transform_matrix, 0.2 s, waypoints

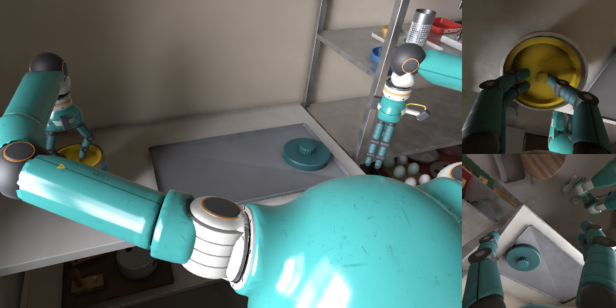R 378 -250 986, 0 0 -100, -76 64 0, 126, tips 0 -75 146, 12 74 147, -12 74 147. L 518 525 956, 0 1 -100, 34 -94 -2, 28, tips 0 23 146, 12 -22 147, -12 -22 147. Base. Camera -294 301 1534, 78 -18 -60, -21 -98 2
right matrix: -0.645 -0.764 -0.003 0.378 -0.764 0.645 -0.003 -0.250 0.004 0.001 -1.000 0.986; gripper: 0.126; thumb: 0.000 -0.075 0.146; index: 0.012 0.074 0.147; middle: -0.012 0.074 0.147
left matrix: 0.941 0.339 -0.004 0.518 0.339 -0.940 0.015 0.525 0.001 -0.015 -1.000 0.956; gripper: 0.028; thumb: 0.000 0.023 0.146; index: 0.012 -0.022 0.147; middle: -0.012 -0.022 0.147
base: 0.000 0.000 0.000

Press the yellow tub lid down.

left matrix: 0.941 0.339 -0.004 0.518 0.339 -0.941 0.015 0.525 0.001 -0.015 -1.000 0.959; gripper: 0.046; thumb: 0.000 0.036 0.145; index: 0.012 -0.034 0.147; middle: -0.012 -0.034 0.147
